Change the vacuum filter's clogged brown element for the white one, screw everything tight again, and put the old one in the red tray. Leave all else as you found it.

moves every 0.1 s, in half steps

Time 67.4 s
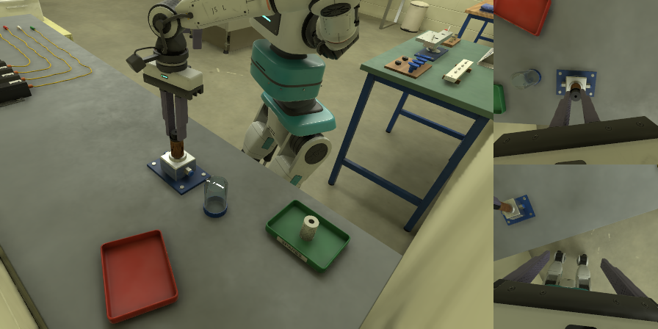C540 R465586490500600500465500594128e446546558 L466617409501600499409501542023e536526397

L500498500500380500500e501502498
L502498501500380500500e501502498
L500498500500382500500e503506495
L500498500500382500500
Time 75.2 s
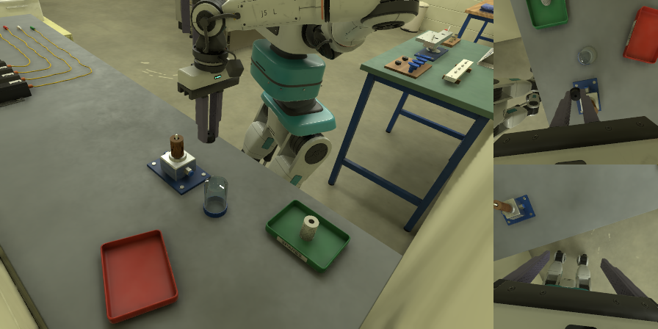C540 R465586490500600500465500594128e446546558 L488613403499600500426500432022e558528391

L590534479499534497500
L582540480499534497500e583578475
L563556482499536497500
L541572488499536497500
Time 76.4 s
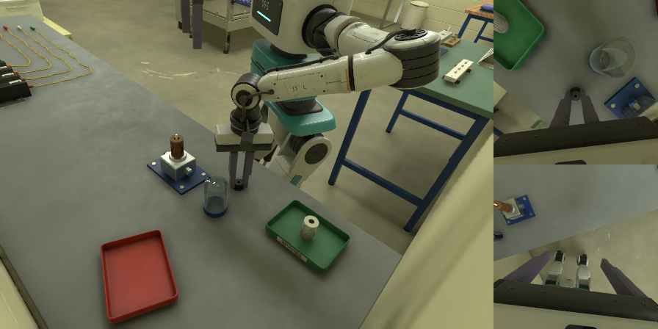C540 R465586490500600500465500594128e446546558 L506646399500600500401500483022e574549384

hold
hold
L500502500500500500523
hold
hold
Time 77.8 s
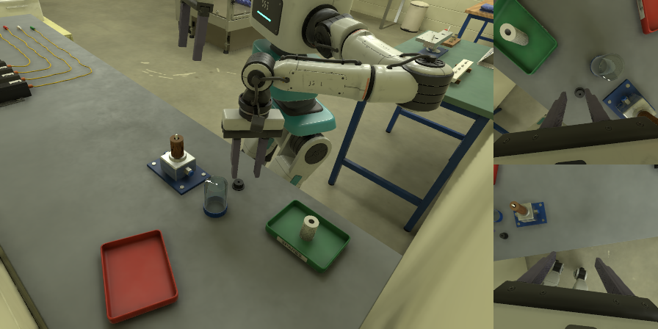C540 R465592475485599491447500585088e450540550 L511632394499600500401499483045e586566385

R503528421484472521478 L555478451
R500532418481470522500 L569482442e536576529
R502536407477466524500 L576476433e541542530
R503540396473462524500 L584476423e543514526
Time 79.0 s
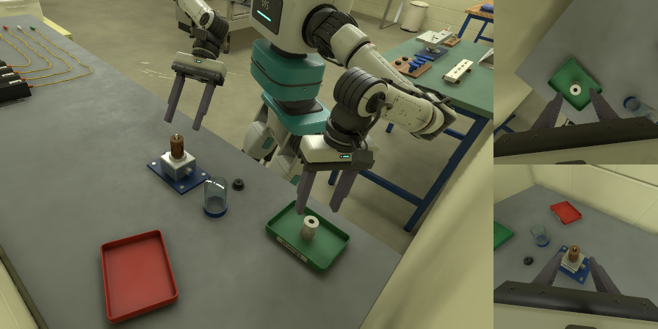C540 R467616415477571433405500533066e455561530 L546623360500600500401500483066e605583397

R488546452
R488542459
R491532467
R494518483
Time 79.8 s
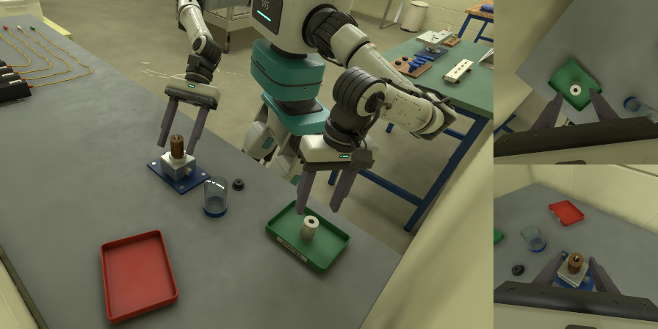C540 R465625405477569432405500532066e460568523 L546623360500600500401500483066e605583397

L498526503
L498540503
L499550502
L499556502
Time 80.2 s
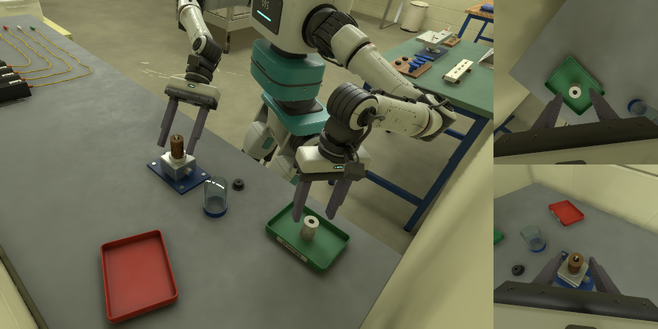C540 R465625405477569432405500532066e460568523 L546631361500600500401500483066e607585399

L499554502
L499544502
L499530502
L500516500
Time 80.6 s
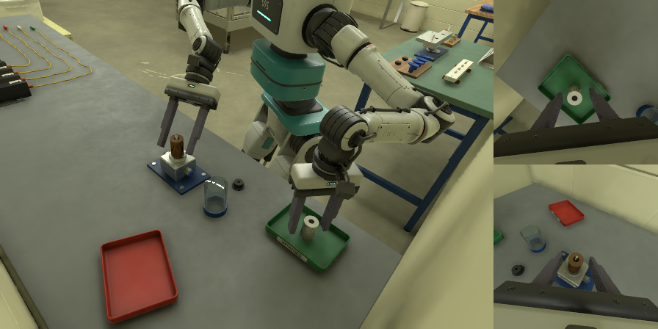C540 R465625405477569432405500532066e460568523 L545640361500600500401500483066e608587400

L500504500
hold
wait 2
R500500500500500500463 L500500500500500500463
hold
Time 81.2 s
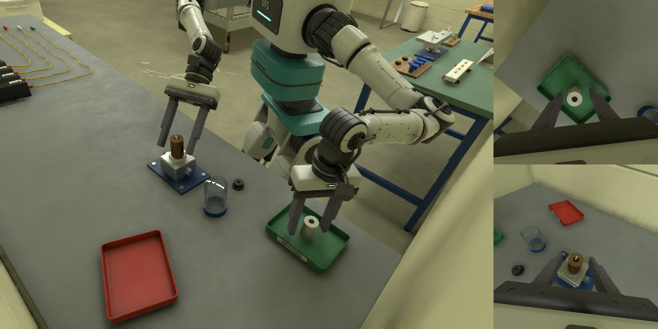C540 R465625405477569432405500532066e460568523 L545641361500600500401500483066e608587401

hold
hold
hold
hold
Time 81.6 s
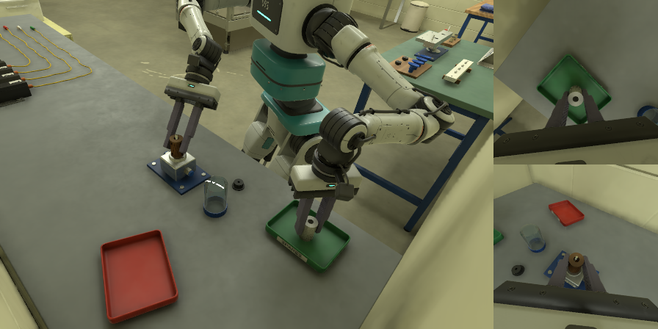C540 R465625405477569432405500532032e460568523 L545641361500600500401500483032e608587401

hold
L500500500500500500496
R500490500500500500496 L500490500e500490496
R500474500 L501472498
R499454502 L495446502
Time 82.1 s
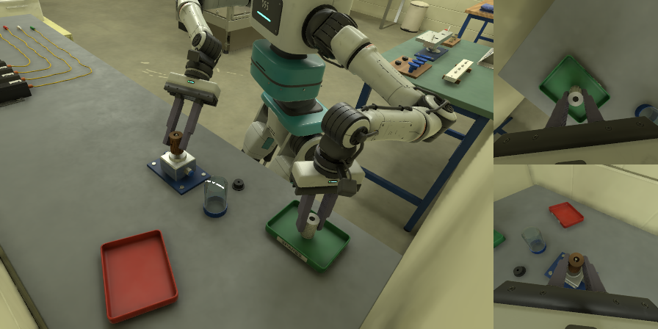C540 R465622406477569432405500532032e460567523 L545637361500600500401500483032e608586400

R499436502 L481416510
R499426502 L459412525
R501424503 L432432544501500498500
R488434518 L415454553
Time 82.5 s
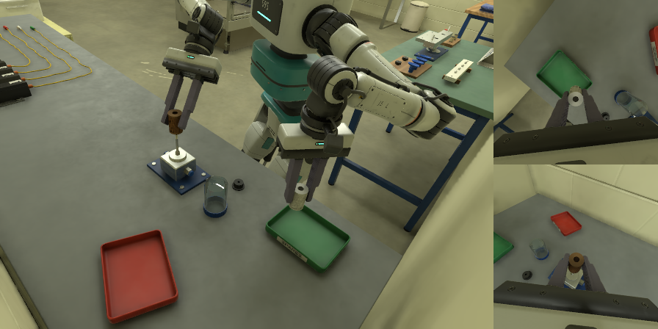C540 R465606406477569432405500532032e460558524 L534620368501600499401501483032e601580394

R467450543500504500500 L412468554
R451470567501506498500 L412476554
R444490581501506498500 L410478555
R439500585500506500500 L406478558
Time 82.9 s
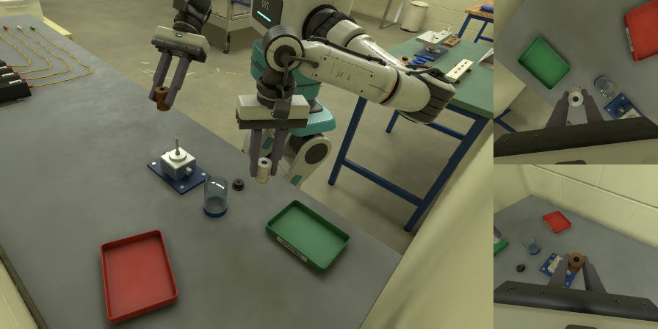C540 R454600421474569433407500536032e452554537 L515615380501600499401501483032e589567386

R436500586500508500500 L404478561
R433498587500508500500 L404478561
R433498587503508499500 L404478557
R435498588503508499500 L403478556
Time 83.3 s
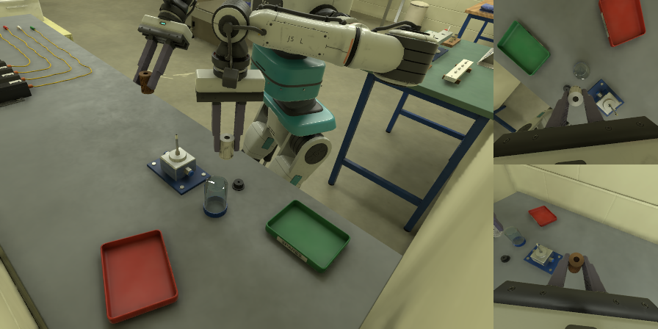C540 R439600440470569434409500541032e445553556 L494610393502600499401502483032e571548384

R438498587500506500500 L401478555e404442513
R441498586500506500500 L403476556
R442498587503508499500 L404474557
R452496574502506501500 L414482551
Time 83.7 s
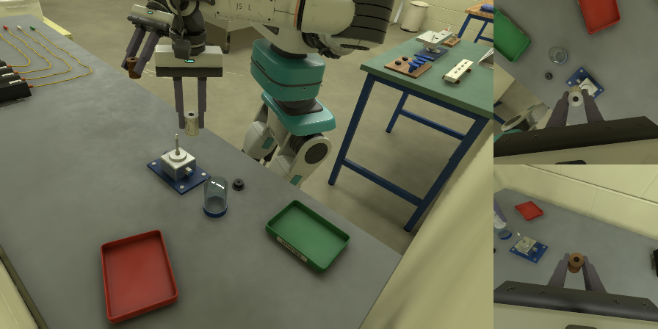C540 R426599459467570436411500546032e443554575 L474604405501600500401501483032e549536388

R465496551500504500500 L432500540e437470531
R478498527 L457518524
R491500509500502500500 L478528511
L494528503
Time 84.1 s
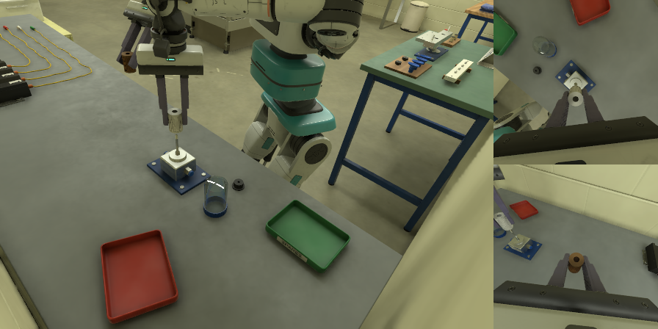C540 R422599464466569436412500547032e444555582 L466608410501600500401501483032e538533393

L500514500
hold
hold
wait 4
L501508498
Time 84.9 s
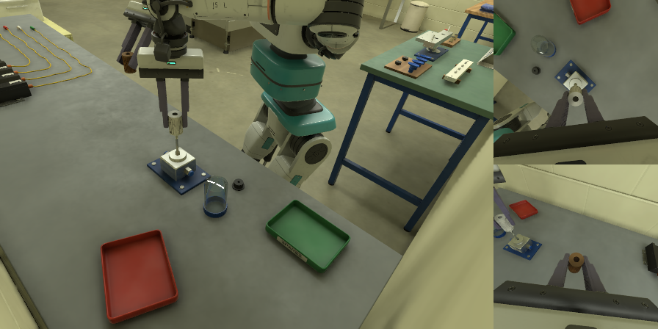C540 R422599464466569437412500547032e444555582 L466609409500600500401500483032e538533393

L503518499
L503528499
L503534499
L503546499
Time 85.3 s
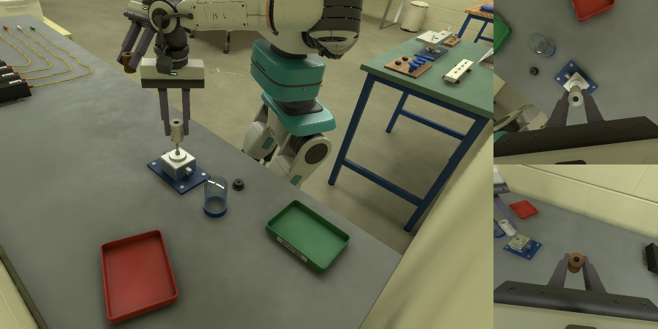C540 R422599464466569437412500547032e444555582 L466616409501600500401501483032e538535392

L501552498
L501544498e492502502
L500530500
L499520502
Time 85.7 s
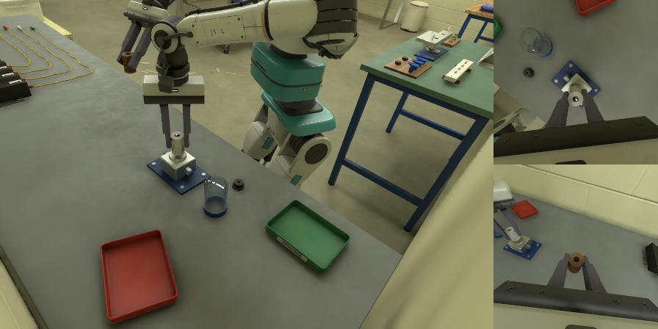C540 R422599464466569437412500547032e444555582 L466625409500600500401500483032e537536392

L500518500
R500500500 L501512498
hold
hold
L501500498500500500524
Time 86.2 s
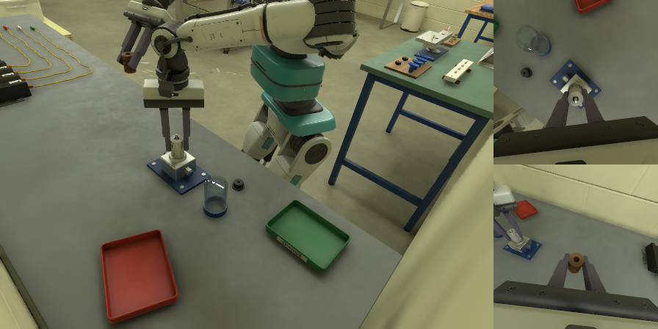C540 R422599464466569436412500547032e444555582 L466627409500600500401500483032e536537392

hold
hold
hold
hold
hold
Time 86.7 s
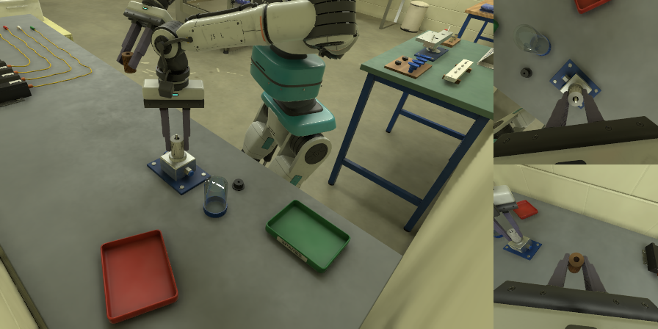C540 R422599464466569436412500547032e444555582 L466627409500600500401500483033e536537392

hold
hold
L500496500
L499482502500498500500
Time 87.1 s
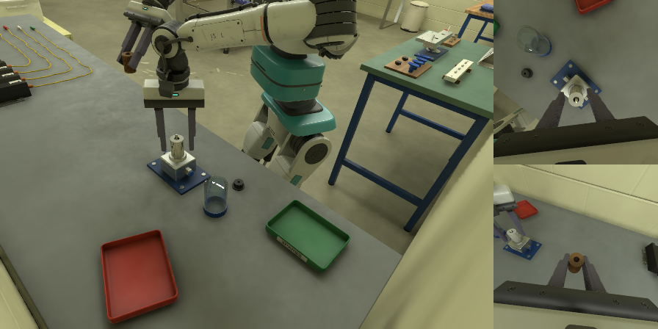C540 R422599464466569437412500547032e444555582 L466626409500600500401500483056e536537392

L500460500
L503432499500494500500
L510414499500490500496
L543432489498488499500
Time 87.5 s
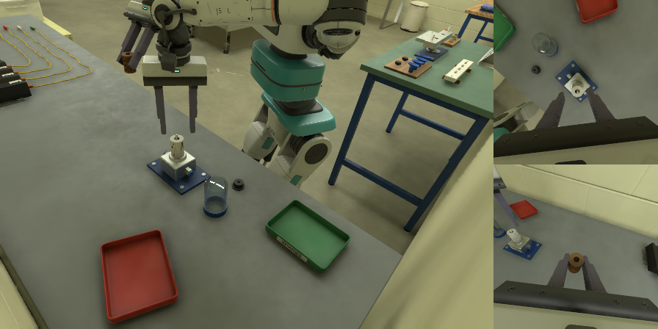C540 R422599464466569436412500547032e444555582 L467613409500600500402500479056e540532393

L579462478498488499500
L600490469501488498506
L604504466501488498500
L603510471501488498500
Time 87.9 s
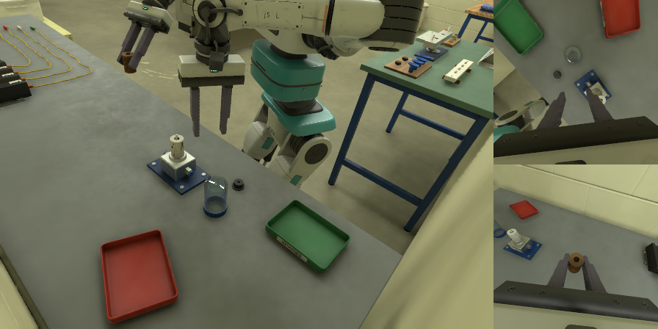C540 R422599464466569436412500547032e444555582 L489609402499600500405499469052e560536387

L602514477501490498500
L584534481499490497500
L561556486499488497500
L534574492500488496500
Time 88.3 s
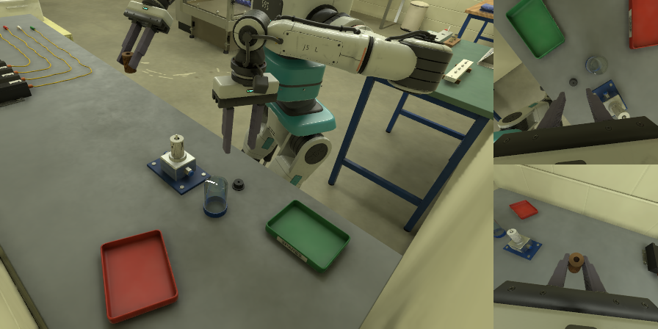C540 R422599464466569436412500547032e444555582 L505617399499600500408499461052e579551384

L515580497499488497500
L505568498499490497500
L502546501500494500500e498514499
L500522500
